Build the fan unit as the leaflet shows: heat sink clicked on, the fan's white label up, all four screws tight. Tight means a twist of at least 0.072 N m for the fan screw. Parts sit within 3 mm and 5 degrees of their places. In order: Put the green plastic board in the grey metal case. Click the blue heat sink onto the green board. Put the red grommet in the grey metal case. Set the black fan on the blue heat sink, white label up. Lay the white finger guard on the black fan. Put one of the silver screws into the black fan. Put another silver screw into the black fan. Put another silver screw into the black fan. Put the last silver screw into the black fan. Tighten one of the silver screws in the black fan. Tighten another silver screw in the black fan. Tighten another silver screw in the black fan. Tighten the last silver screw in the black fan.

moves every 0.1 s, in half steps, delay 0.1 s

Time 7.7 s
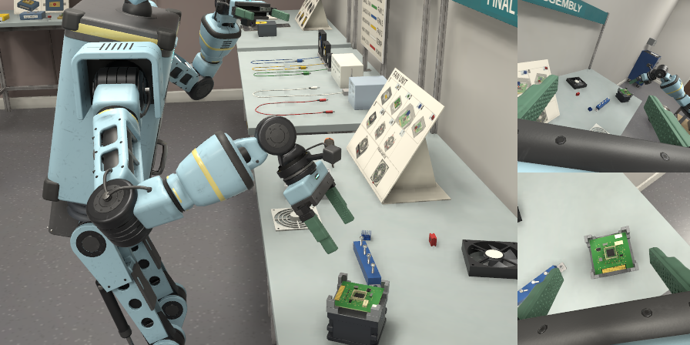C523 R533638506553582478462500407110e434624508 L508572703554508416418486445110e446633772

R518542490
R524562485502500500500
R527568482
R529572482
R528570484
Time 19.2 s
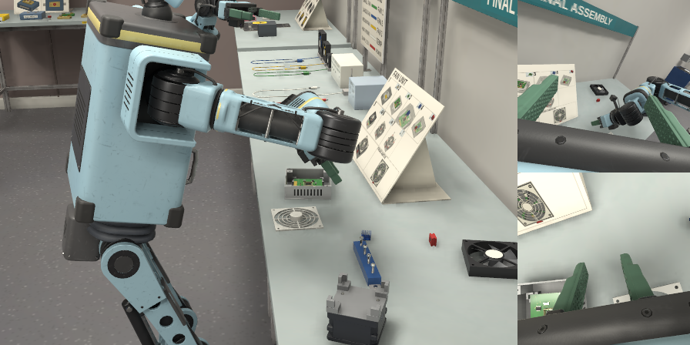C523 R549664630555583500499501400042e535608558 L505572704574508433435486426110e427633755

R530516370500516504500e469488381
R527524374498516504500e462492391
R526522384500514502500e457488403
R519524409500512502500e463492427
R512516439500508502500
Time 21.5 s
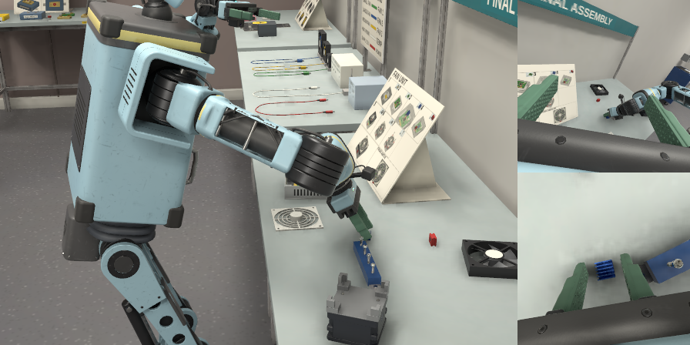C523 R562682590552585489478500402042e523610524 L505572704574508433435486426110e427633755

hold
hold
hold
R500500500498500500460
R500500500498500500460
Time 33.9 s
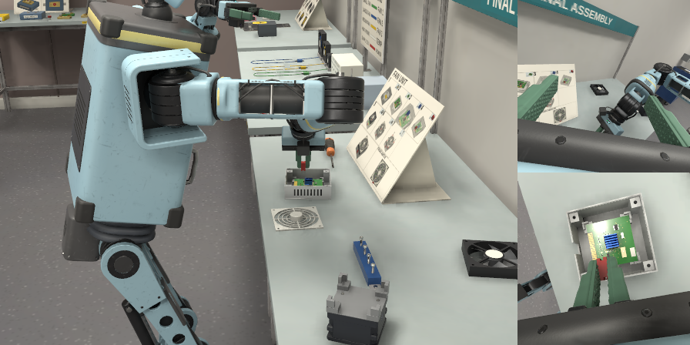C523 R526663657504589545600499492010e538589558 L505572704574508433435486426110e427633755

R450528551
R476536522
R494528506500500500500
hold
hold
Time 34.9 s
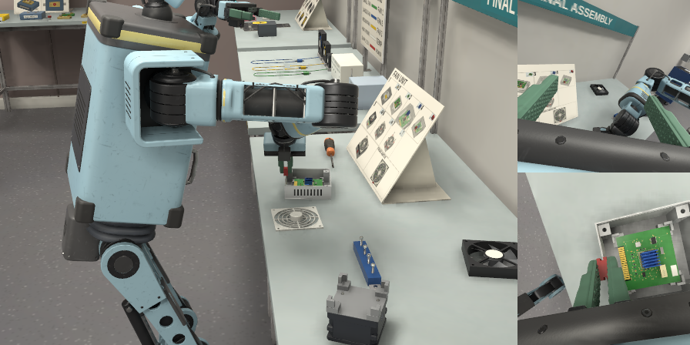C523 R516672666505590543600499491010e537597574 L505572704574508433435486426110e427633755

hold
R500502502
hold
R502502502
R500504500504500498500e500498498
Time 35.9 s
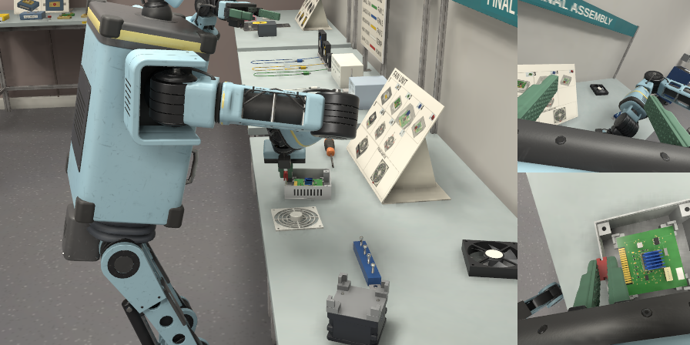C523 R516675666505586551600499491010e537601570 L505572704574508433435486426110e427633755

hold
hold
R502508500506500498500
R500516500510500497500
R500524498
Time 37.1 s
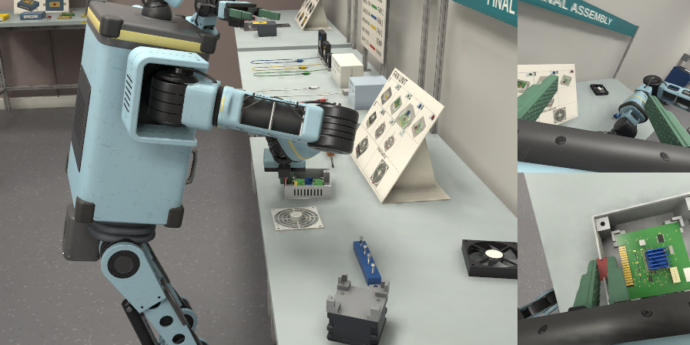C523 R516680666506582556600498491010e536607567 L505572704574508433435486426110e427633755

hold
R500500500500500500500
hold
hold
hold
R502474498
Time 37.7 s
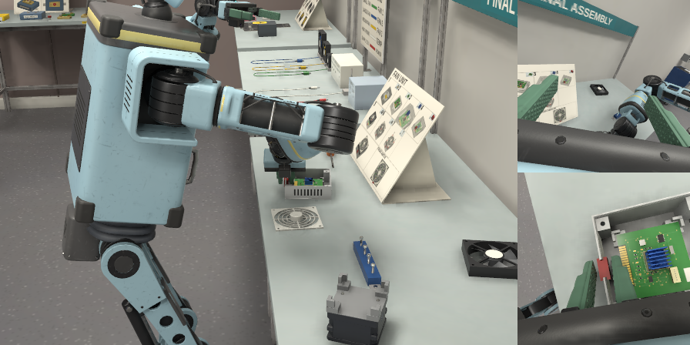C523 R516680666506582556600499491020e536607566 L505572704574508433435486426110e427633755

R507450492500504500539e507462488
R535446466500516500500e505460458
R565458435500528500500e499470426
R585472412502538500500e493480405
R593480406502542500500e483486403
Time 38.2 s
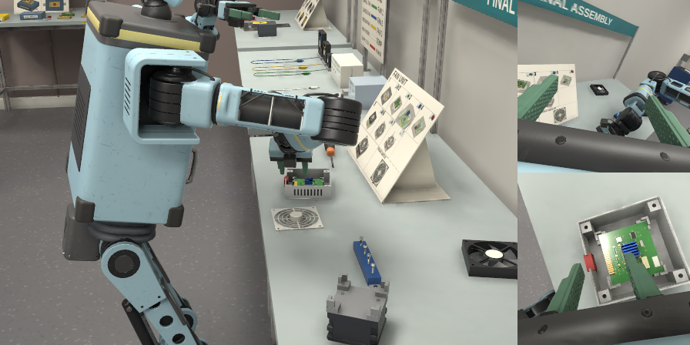C523 R524670659512582555598499480059e537600557 L505572705574508433435486426110e427633755

R595488405502542500500e477490406
R595488403500542498500e472490412
R594494398500542500500e472492420
R595492401502544500500e469490430
R597496401500544498500e470492440
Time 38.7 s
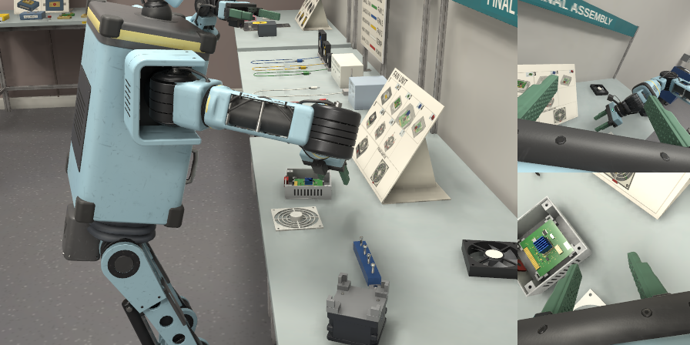C523 R549665632533581548583499444059e530597533 L505572704574508433435486426110e427633755

R599494403500542498500e472492450
R597500403500542500500e477496460
R599498405500544498500e480498468
R601502405500544498500e485498479
R601502403500542498500e491498487
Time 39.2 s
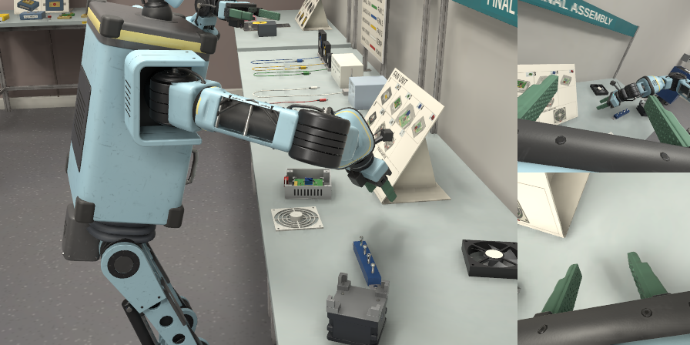C523 R576665606550581531554500416059e523595520 L505572704574508433435486426110e427633755

R599506403500542498500e496500494
R597508403500544498500e502502502
R595508403500544498500e507504511
R595508403500542498500e511506517
R593512404500542498500e516512525
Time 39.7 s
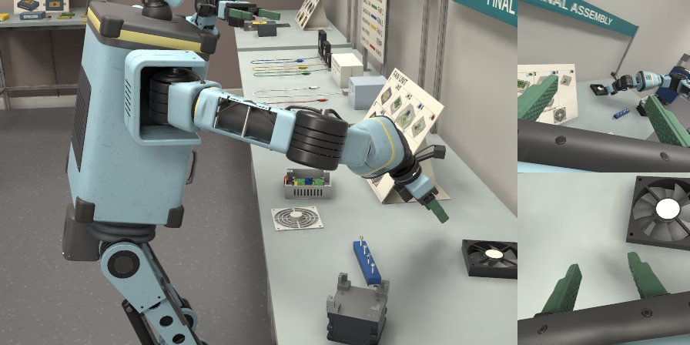C523 R603666579560580510516500401059e523595519 L505571704574508433435486426110e427633755

R587512412500540498500e520512534
R565510431498530498500
R546506453498520498500
R522504478500510498500
R506502494
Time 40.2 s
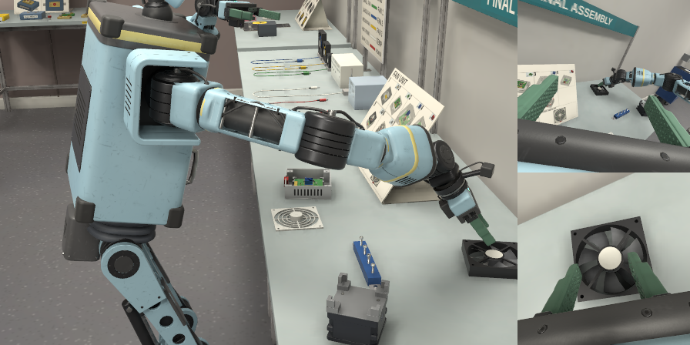C523 R623669558561579491485500401059e527598526 L505572704574508433435486426110e427633755

hold
hold
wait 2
R500500502
hold
hold
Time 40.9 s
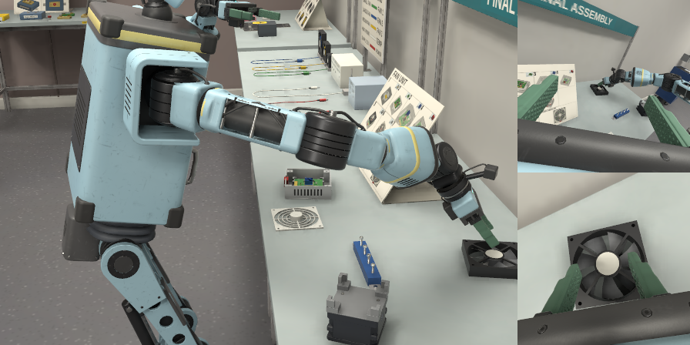C523 R624669558561579490484500401059e527599527 L505572704574508433435486426110e427633755

hold
R510522497
R521542493
R520548495498502502500
R512538499
R504522500500500500500
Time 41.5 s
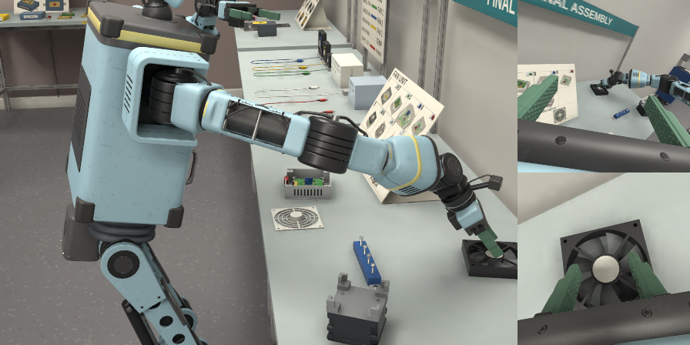C523 R627676557560579489483500401059e529603532 L505572704574508433435486426110e427633755

R500508498
hold
hold
R500500500500500500460
R500500500500500500460
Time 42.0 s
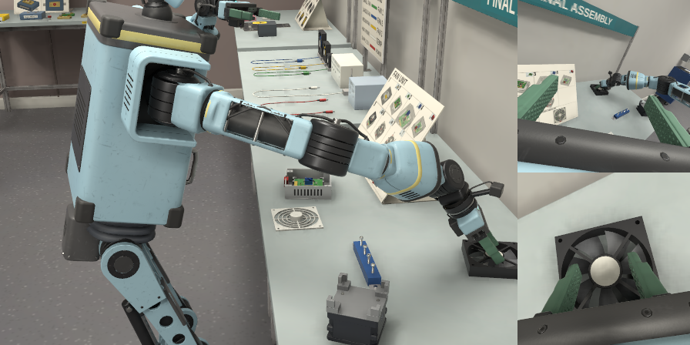C523 R627679557560579489483500401059e529605534 L505572704574508433435486426110e427633755

R500500500500500500460
R500500500500500500460
R500500500500500500490
R500500500500500500490
R500500500500500500490
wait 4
R498476504500498500500
R489452513500494500500
R461444539500480498500
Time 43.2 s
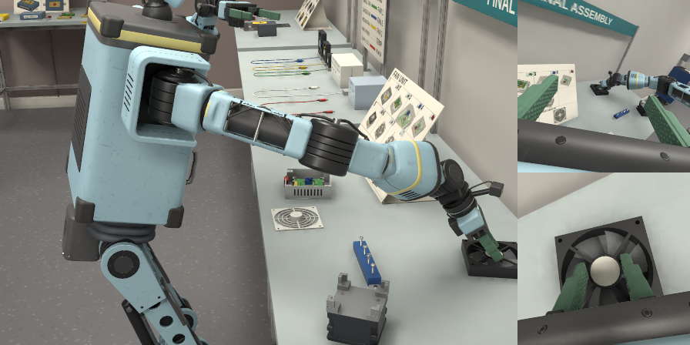C523 R627677557560579490484500401042e529604533 L505572704574508433435486426110e427633755

R429458569500464500500e474466444
R410470586500454500500e472470448
R405476591500452500500e475478456
R401482591500450502500
R399484591500450502500
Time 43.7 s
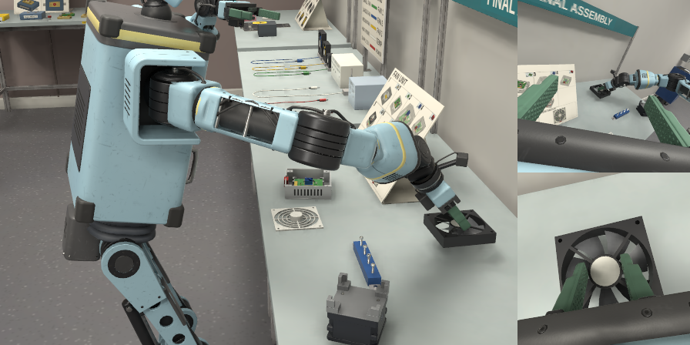C523 R609666575561578509515499401042e523596520 L505571704574508433435486426110e427633755

R399482589500450500500
R395488589500450500500e491490487
R393490587500452502500e496490494
R391492586500452502500e500494500
R392496584500452500500e506498506
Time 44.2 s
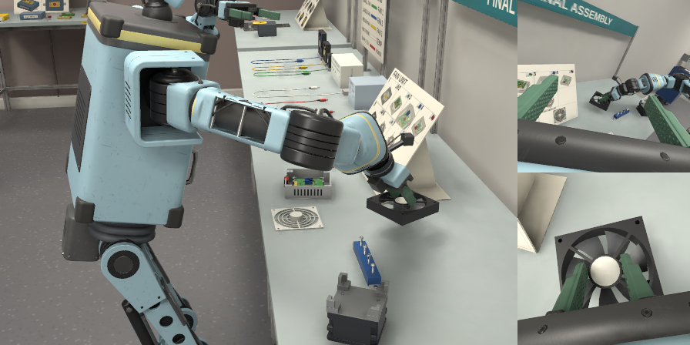C523 R581663599551579534557499418042e520594515 L505572704574508433435486426110e427633755

R392496584500452500500e513500517
R399500593500452502500e524502534
R412500602502452502500e534500553
R430504613500452500500e547500576
R445506618500454500500e551498594
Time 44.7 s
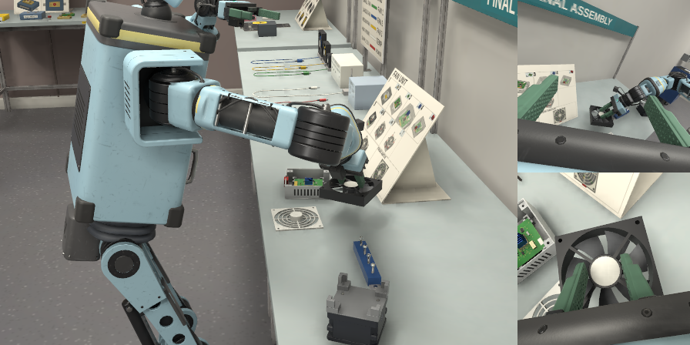C523 R554662623530579553587499451042e525594522 L505571704574508433435486426110e427633755

R457504621500456500500e547494604
R466506614500460500500e536494605
R474512584500470500500e524500582
R484516551502480500500e514504553
R494512524e506506525
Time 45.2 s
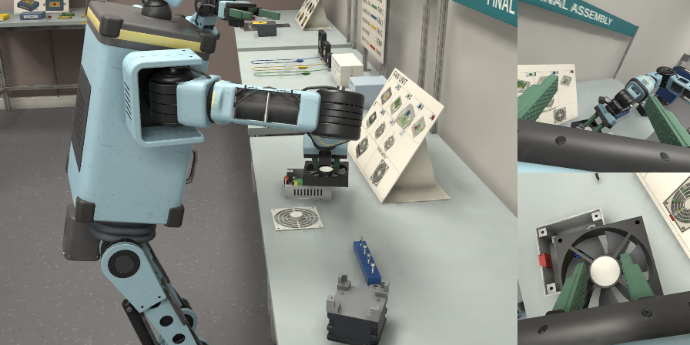C523 R542664653509580560599499487042e536593548 L505572705574508433435486426110e427633755

hold
R500498498500500500500
hold
R500500500
R498500502
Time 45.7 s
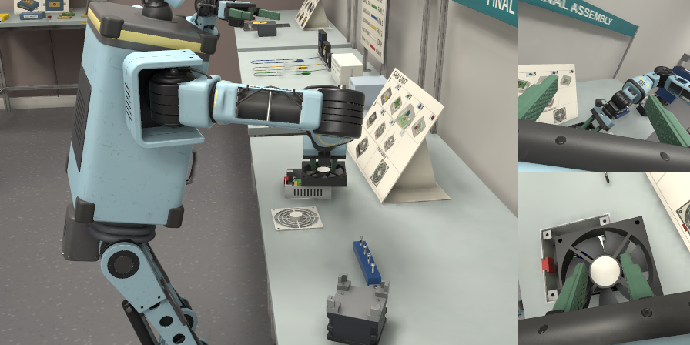C523 R542666656506579561600499491042e536594551 L505572704574508433435486426110e427633755

R485502513
R472504526
R463504535
R463506535
R472510528
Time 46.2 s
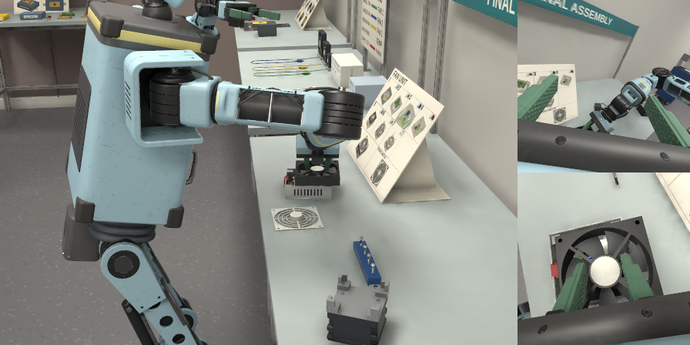C523 R537667661506579560600499491042e537596555 L505572704574508433435486426110e427633755

R480512521
R491514509
R496514502
R500510500
hold
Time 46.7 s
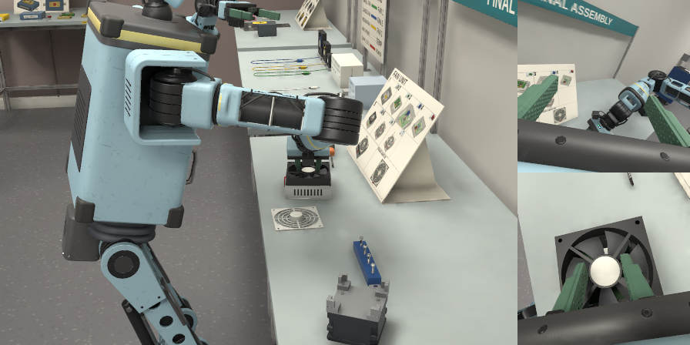C523 R532670665506579561600499491042e537601560 L505572704574508433435486426110e427633755

R500504498
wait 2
R500502498
R500502500498500502511e502492504
Re502492504
hold
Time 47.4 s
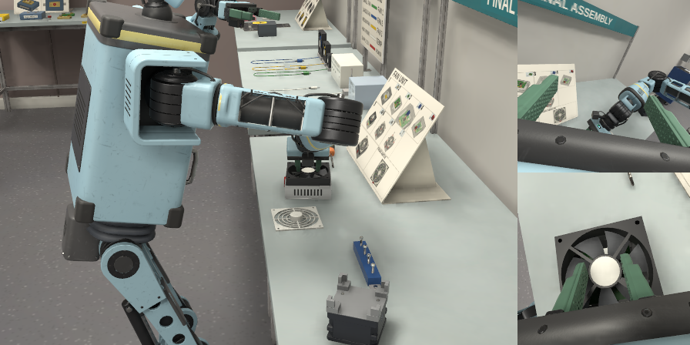C523 R532670665506579561600499491043e537600560 L505572704574508433435486426110e427633755

hold
hold
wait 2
R498480494
R495462484500498500503
R490464451496496500500e497464456
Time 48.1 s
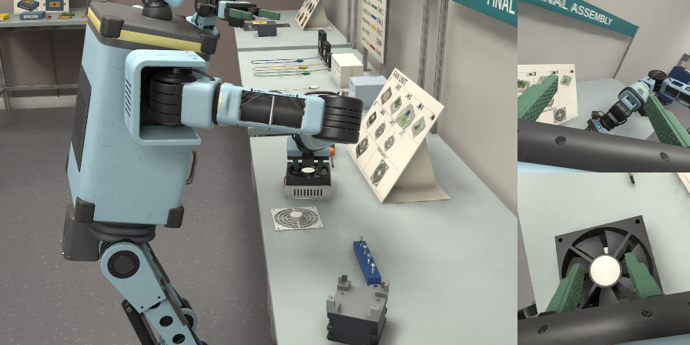C523 R532669665505580560600500491053e537599560 L505572704574508433435486426110e427633755

R480480416494492500500e491464429
R475492396492490501500e482470410
R472502388492490501500e475478406
R472508386492490501500e469482403
R474516388492488501500e463488407
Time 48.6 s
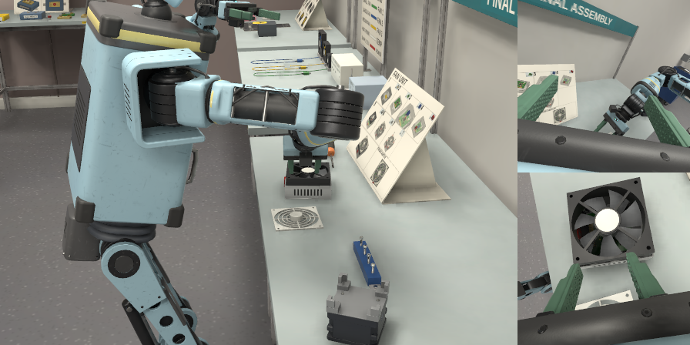C523 R527663643502583556600499498056e534591540 L505571704574508433435486426110e427633755

R475526396492488501500e458494417
R479530408492490499500e459498429
R481528428494494502500e468500450
R487522453496496502500e478504466
R496510478
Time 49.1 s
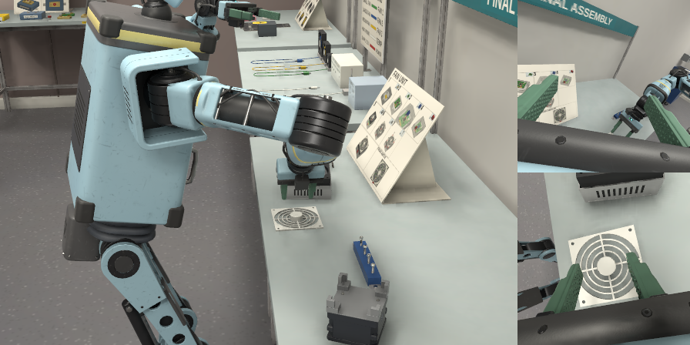C523 R521670617497586551600500506056e523590519 L505572704574508433435486426110e427633755

hold
hold
R500500500
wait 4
R500498498
hold
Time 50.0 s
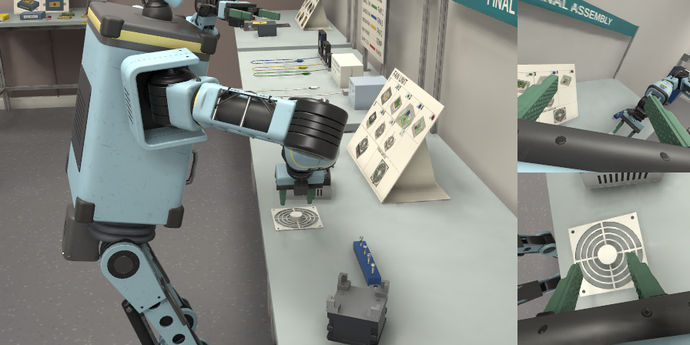C523 R520671614496586550600500507056e522590517 L505572704574508433435486426110e427633755

R500500500
hold
R502508506
R501520514
R502534522
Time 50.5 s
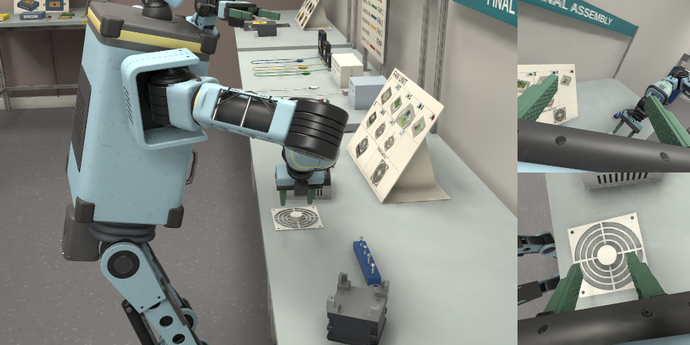C523 R520672615496586550600500507056e522590518 L505572704574508433435486426110e427633755

R502542526
R502542522
R501536510
R500524502
hold
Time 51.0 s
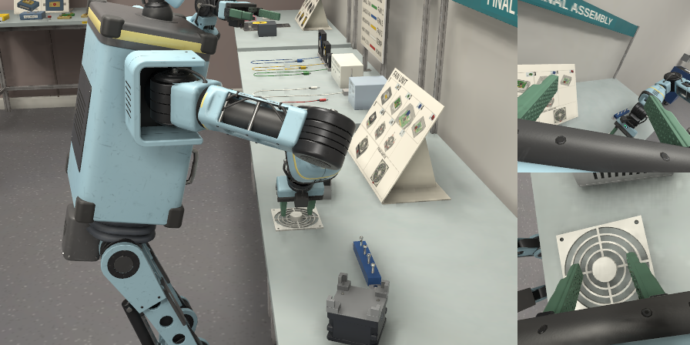C523 R521682620496587550600500507056e526597525 L505572704574508433435486426110e427633755

hold
hold
R500500500500500500460
R500500500500500500460
R500500500500500500460
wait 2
R500500500500500500460
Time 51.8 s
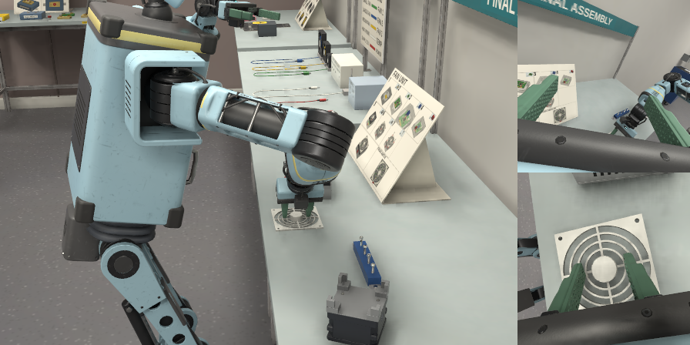C523 R520683620496586550600500507042e526598525 L505572704574508433435486426110e427633755

R500500500500500500469
hold
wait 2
R500480502e502484500
R502456506e502470498
R505436520498504500500e507464509
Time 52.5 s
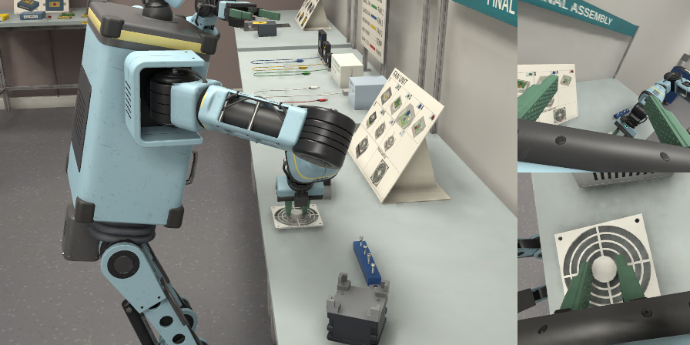C523 R521680620496586550600500507030e526597525 L505572704574508433435486426110e427633755

R509426541498506500500e516462525
R513428565500506500500e526466550
R518442586500508500500e533476573
R521468600500510500500e537490593
R522490606500512500500e535502603
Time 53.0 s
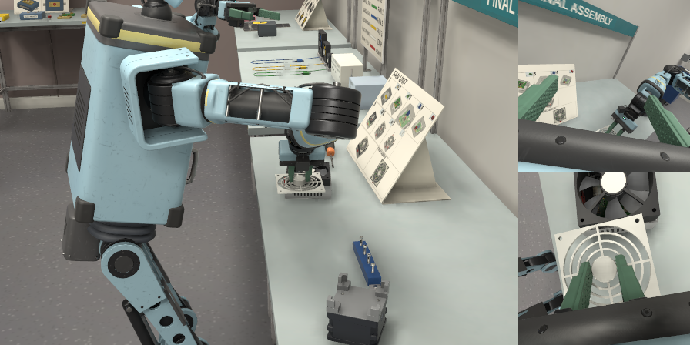C523 R524663636499587550600500501030e532588535 L505571704574508433435486426110e427633755

R523502602502512500500e525512600
R519502594502510498500
R513508567502508498500
R509516541
R507512517500502500500
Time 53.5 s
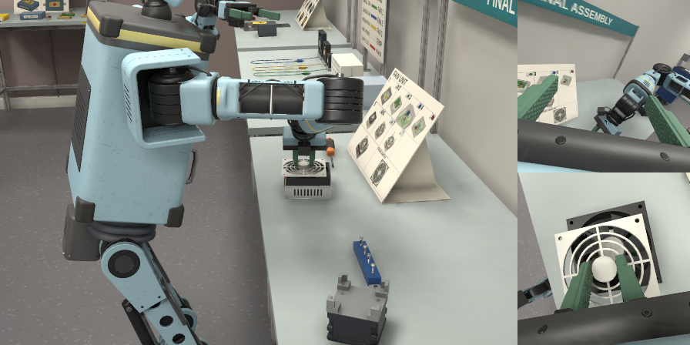C523 R529664659504586550600500492030e538590559 L505572705574508433435486426110e427633755

hold
R500500500
hold
R500500502
R507504511
R515508521
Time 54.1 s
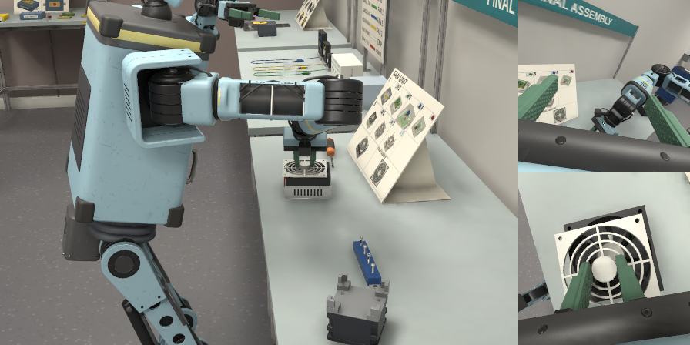C523 R529665661504587550600500492030e538591562 L505572704574508433435486426110e427633755

R515512519
R509512513
R504510504
hold
hold
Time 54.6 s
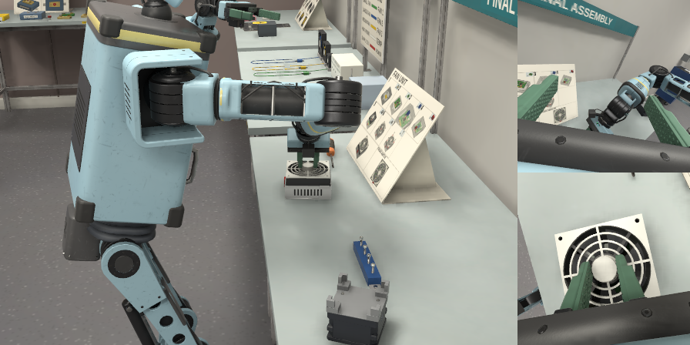C523 R532667665504587550600500492030e538593565 L505572704574508433435486426110e427633755

R500500500
R500500500500500500513
hold
hold
hold
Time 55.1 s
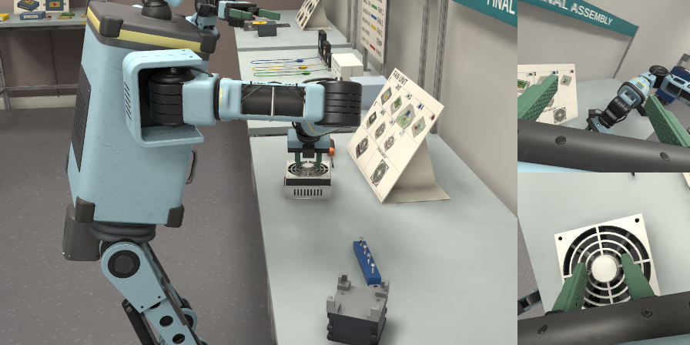C523 R532667665504586550600500492043e538593565 L505572704574508433435486426110e427633755

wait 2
R502478496500502500500
R505458484498508500482e501466486
R516458449492524501500
R524470412486540503500
R532482386482550505500e491472427
